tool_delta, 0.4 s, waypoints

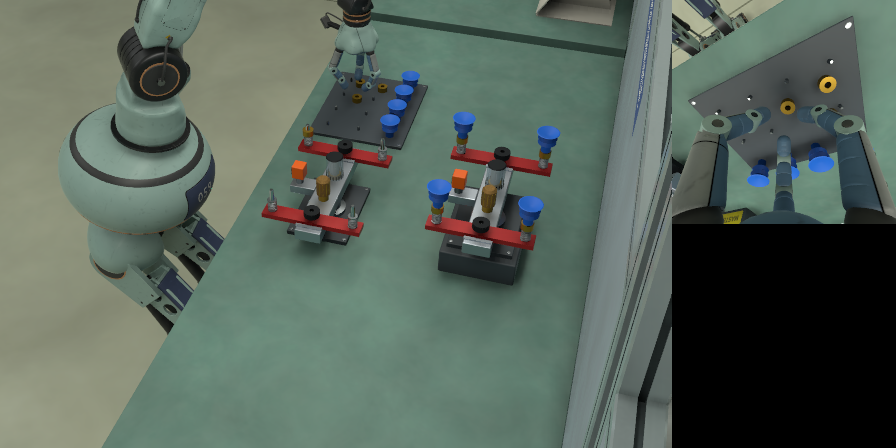R 35 1165 1788, 0 100 -1, 95 1 31, 36, tips 0 -26 147, 23 13 146, -23 13 146. Base. Camera 1230, -1 66 75, 100 1 0

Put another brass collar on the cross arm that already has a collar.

R506506510499501500501t500500500i500501500m500500500 B500500500
